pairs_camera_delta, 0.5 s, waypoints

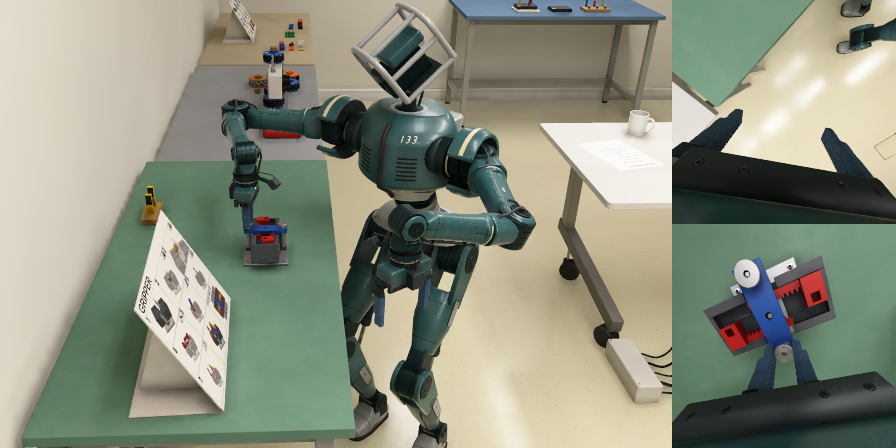R -244 -4 2023, -1 88 47, -11 46 -88, 24. L 138 182 1534, -2 88 47, 80 -27 53, 110. Base. Camera 1046, 1 -89 -46

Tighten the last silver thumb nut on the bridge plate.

R: position x=+0 y=+0 z=+1 rotation rx=-0.8 ry=+55.3 rz=+29.0 grip=-14 | L: position x=+0 y=+0 z=+0 | base forward=+0 left=+0 turn_left=+0.0
